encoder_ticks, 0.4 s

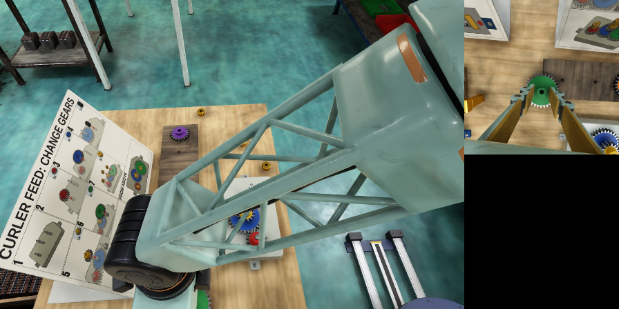R joints 10 51 87 0 42 -7, 899 -151 45, 0 0 -100, -6 -100 0, 42. Torso joints 155. Base. Camera 808 -12 719, -3 -62 -78, -100 6 -1
2161,2631,3039,2049,2521,1972,42,155,0,0,2048

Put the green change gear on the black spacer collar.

2161,2630,3039,2049,2522,1972,18,155,0,0,2048
